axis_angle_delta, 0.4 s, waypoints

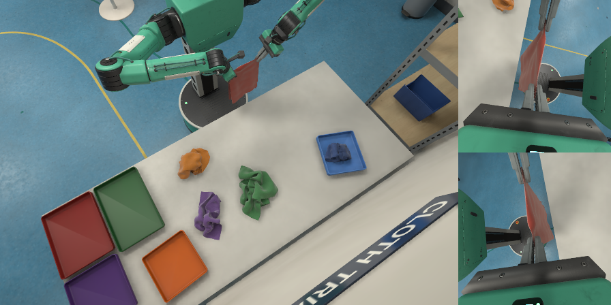R 408 -74 1084, -21 47 -86, 97 0 -24, 4. L 407 78 1085, -21 -47 -86, -97 0 24, 5. Base. Camera 1040 -463 2015, -31 17 -94, 53 85 -1

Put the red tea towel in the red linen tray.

right position: 0.0 -0.2 0.0; rotation: 0.70 0.70 -0.13 0.1; gripper: 0.2
left position: 0.0 -0.1 0.0; rotation: 0.80 0.59 -0.12 0.2; gripper: 0.2
base: 0.0 -3.5 0.0
